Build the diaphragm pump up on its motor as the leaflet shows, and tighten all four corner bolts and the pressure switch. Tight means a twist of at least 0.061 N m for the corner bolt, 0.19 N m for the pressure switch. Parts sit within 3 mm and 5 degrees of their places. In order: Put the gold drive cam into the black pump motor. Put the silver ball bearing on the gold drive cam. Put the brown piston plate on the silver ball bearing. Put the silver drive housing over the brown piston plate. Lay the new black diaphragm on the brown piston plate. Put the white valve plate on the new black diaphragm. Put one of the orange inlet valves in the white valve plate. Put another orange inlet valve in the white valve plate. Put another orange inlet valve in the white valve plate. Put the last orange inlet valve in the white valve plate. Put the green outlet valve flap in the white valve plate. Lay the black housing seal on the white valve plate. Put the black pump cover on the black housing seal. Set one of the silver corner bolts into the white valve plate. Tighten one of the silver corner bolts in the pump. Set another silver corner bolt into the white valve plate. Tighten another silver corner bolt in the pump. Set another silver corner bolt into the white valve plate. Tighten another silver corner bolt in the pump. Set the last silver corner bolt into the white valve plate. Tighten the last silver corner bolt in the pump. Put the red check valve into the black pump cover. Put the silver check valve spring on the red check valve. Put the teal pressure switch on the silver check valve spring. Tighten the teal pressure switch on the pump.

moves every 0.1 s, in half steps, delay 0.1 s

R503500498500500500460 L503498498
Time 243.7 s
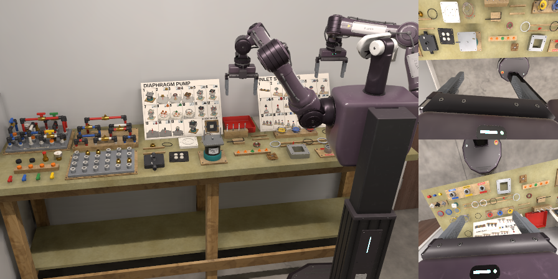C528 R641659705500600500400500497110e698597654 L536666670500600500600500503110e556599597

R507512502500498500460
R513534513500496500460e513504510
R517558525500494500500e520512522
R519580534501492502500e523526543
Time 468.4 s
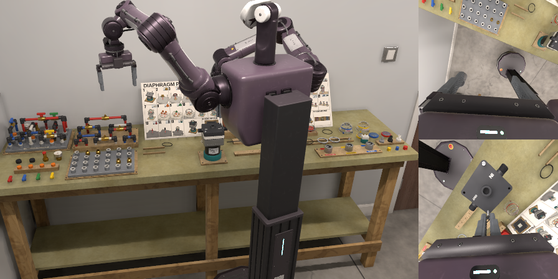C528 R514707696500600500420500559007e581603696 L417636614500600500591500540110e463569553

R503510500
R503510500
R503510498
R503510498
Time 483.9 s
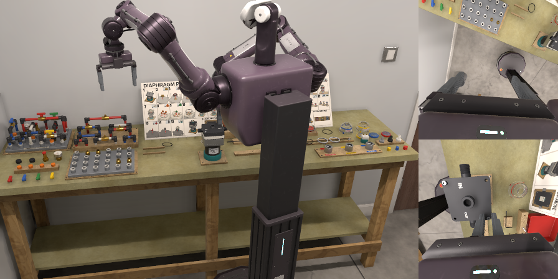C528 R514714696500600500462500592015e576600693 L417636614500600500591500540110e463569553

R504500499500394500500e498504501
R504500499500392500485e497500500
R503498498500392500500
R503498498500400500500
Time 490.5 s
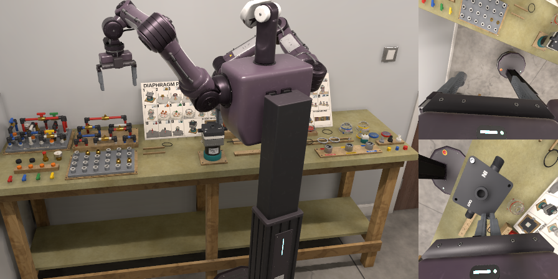C528 R514714697501600500447500585007e579606697 L417636614500600500591500540110e463569553

R502498496498618501500
R502498496498618501500
R500498497498620501500e507530509
R502498499500620500500
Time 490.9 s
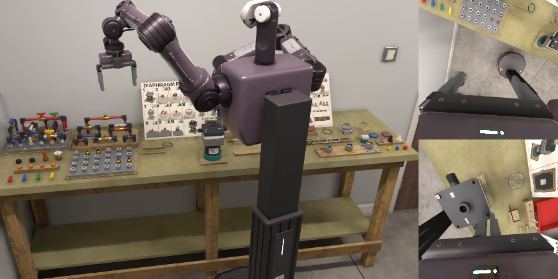C528 R514714697500600500533500594007e582613699 L417636614500600500591500540110e463569553

R502498499500620500500
R503498498500620500500e504518505
R502498499501618502500e501506502
R502498499501618502500e497504500
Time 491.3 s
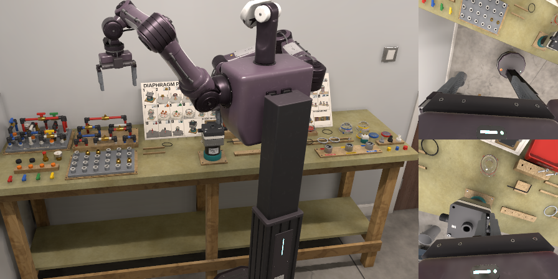C528 R514714697500600500595500531007e583617700 L417636614500600500591500540110e463569553

R502498499498618501500e497504500
R500496497498616501500e496496498
R500496497500616500500e497502500
R500496497500616500500e497500500
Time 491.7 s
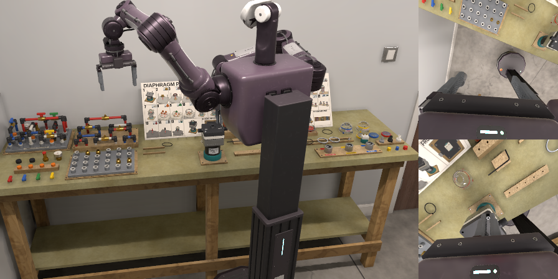C528 R514714697500600500584500445007e583617700 L417636614500600500591500540110e463569553

R500496497501618502500e497502500
R500496497501618502515e500498500
R500496497498618501507e500500500
R500496497498600501500e496496498
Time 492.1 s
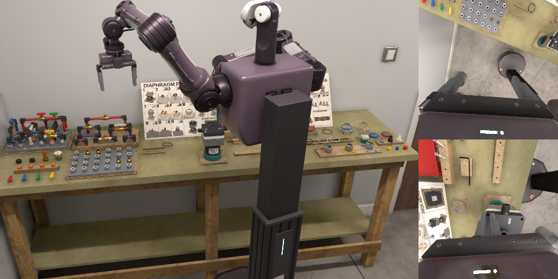C528 R514714697500600500509500400007e583617700 L417636614500600500591500540110e463569553

R502496496500516500500
R503496498500430500500e492476493
R504498499500390500500
R506500501500382500500
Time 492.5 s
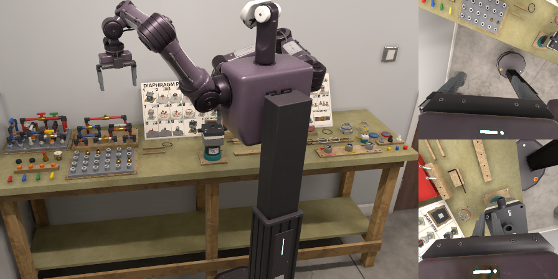C528 R514714696500600500516500401014e581613699 L416636614500600500591500540110e463569553

R506500501500384500500
R504500499500384500500
R502500499500382500500
R502498499500382500500e483468485
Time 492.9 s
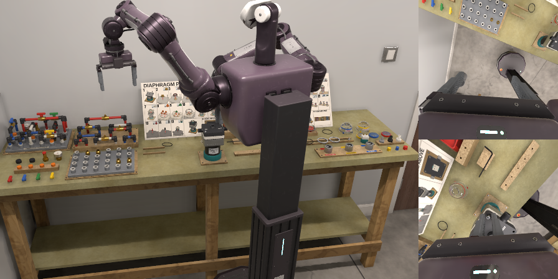C528 R514714696500600500587500451014e579607697 L417636614500600500591500540110e463569553

R504498499501384502500
R504498499500384500500e485466481
R503498498500382500500
R502496499500382500500e489482489
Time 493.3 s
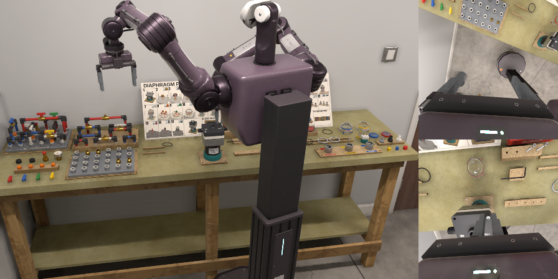C528 R514714696500600500592500538014e576600693 L417636614500600500591500540110e463569553

R503498498500384500500e495496497
R503500500500384500500e498502501
R503500500500382500500
R503498500500384500500e495498497
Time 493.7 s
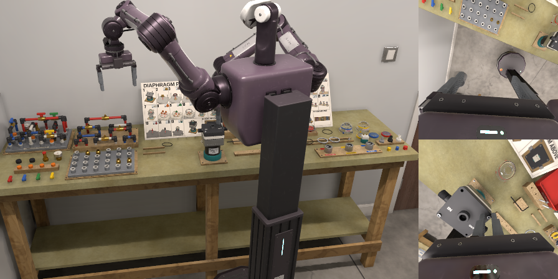C528 R514714696500600500528500596014e575598692 L417636614500600500591500540110e463569553

R503498498500384500500e504508505
R502500496498384501500e501508504
R502500499500382500500e496500498
R503498500500382500486e496500498
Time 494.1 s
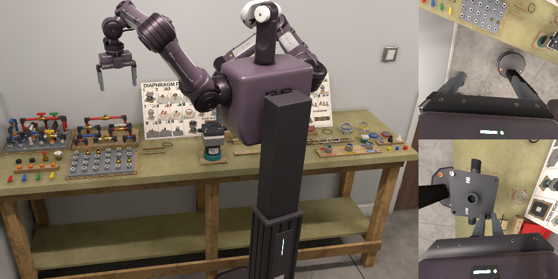C528 R514714696500600500442500582014e575599692 L417636614500600500591500540110e463569553

R504498499500384500500
R504498499500392500500
R503498498500432500500
hold
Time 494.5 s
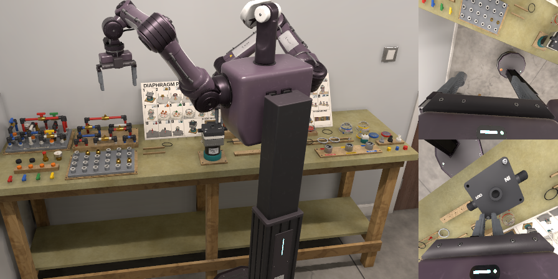C528 R515714696500600500401500513007e573595690 L417636614500600500591500540110e463569553

hold
R502498499500500500500
hold
hold
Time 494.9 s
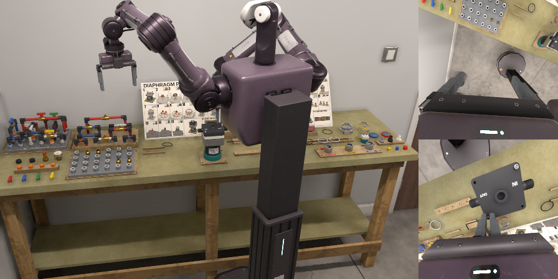C528 R515714696500600500400500509007e573595690 L417636614500600500591500540110e463569553

R502498499500550500500e515528522
R502498499500600500500
R502498499500616503500
R502498499501618502500
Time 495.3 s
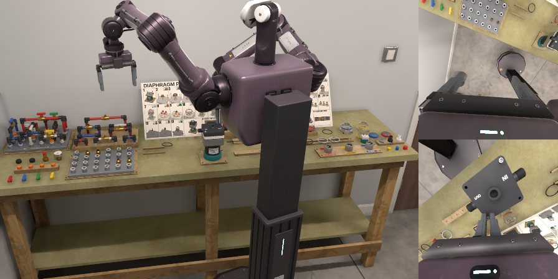C528 R514714696500600500416500554007e577602694 L417636614500600500591500540110e463569553

R502498499500618500500
R502498499498618501500
R502498499500616503500
R503498498501616502500
